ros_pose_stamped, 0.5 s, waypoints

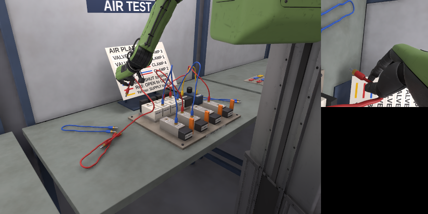R 261 -609 1063, -31 -69 -66, 93 -35 -7, 0, tips 20 38 125, 22 58 127, 6 33 91, -11 42 110. Base. Camera 321 382 1361, -19 -90 -39, -98 21 0
pose: {position: {x: 0.2609, y: -0.6092, z: 1.0633}, orientation: {x: 0.739, y: 0.531, z: -0.357, w: 0.209}}
gripper: {position: 0.0000}
thumb: {thumb_x: 0.0204, thumb_y: 0.0376, thumb_z: 0.1249}
index: {index_x: 0.0216, index_y: 0.0575, index_z: 0.1267}
middle: {middle_x: 0.0056, middle_y: 0.0332, middle_z: 0.0912}
ring: {ring_x: -0.0109, ring_y: 0.0417, ring_z: 0.1102}
base: {forward: 0.0000, left: 0.0000, turn_left: 0.000}

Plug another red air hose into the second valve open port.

pose: {position: {x: 0.2542, y: -0.6207, z: 1.0528}, orientation: {x: 0.739, y: 0.538, z: -0.355, w: 0.194}}
thumb: {thumb_x: 0.0198, thumb_y: 0.0403, thumb_z: 0.1242}
index: {index_x: 0.0214, index_y: 0.0544, index_z: 0.1258}
middle: {middle_x: 0.0056, middle_y: 0.0332, middle_z: 0.0913}
ring: {ring_x: -0.0109, ring_y: 0.0411, ring_z: 0.1100}
